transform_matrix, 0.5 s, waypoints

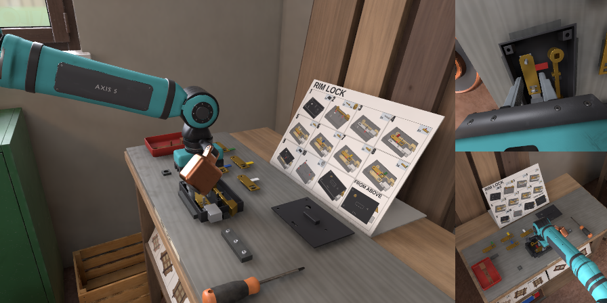R 686 -29 45, 0 0 -100, 100 3 0, 33. Camera 464 -708 478, 37 84 -41, 92 -40 0
matrix: -0.033 0.999 -0.001 0.686 0.999 0.033 -0.004 -0.029 -0.004 -0.001 -1.000 0.045; gripper: 0.033

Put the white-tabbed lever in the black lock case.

matrix: -0.033 0.999 -0.001 0.709 0.999 0.033 -0.003 -0.022 -0.003 -0.001 -1.000 0.077; gripper: 0.038
